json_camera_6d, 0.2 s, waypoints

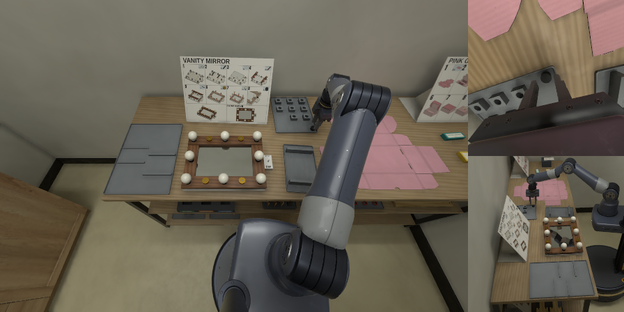R 401 -159 889, 0 53 85, -5 85 -53, 34. Base. Camera 1515, 0 -53 -85
{"arm": {"position": [0.401, -0.159, 0.889], "rotation": [0.999, 0.038, -0.026, -0.046, 0.848, -0.529], "gripper": 0.034}, "base": [0.000, 0.000, 0.000]}

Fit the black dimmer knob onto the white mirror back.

{"arm": {"position": [0.400, -0.151, 0.901], "rotation": [0.999, 0.038, -0.026, -0.046, 0.848, -0.527], "gripper": 0.034}, "base": [0.000, 0.000, 0.000]}
